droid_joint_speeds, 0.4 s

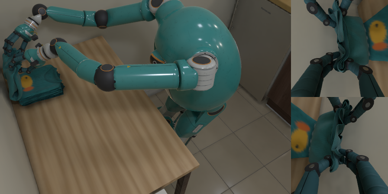R joints 76 41 -9 61 73 -58 -32, 785 -208 1019, 70 57 -43, 34 27 90, 4, tips 0 -15 147, 12 5 147, -12 7 147. L joints 114 21 -83 61 34 -53 78, 758 -102 1020, 89 -17 -43, -42 8 -90, 0, tips 0 11 146, 12 -6 147, -12 -6 147. Torso joints 426. Base. Camera 426 829 1793, -16 -62 -76, -97 25 0

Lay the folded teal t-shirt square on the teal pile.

[-0.16, 0.08, -0.02, 0.29, -0.07, -0.08, 0.21, 1.00, 0.000, 0.000, 0.000, 0.000, 0.000, 0.000, 0.000, 0.000, 0.000, 0.00, 0.03, -0.03, 0.19, 0.10, -0.13, 0.05, 1.00, 0.000, 0.000, 0.000, 0.000, 0.000, 0.000, 0.000, 0.000, 0.000, 0.000, 0.000, 0.000, 0.000]
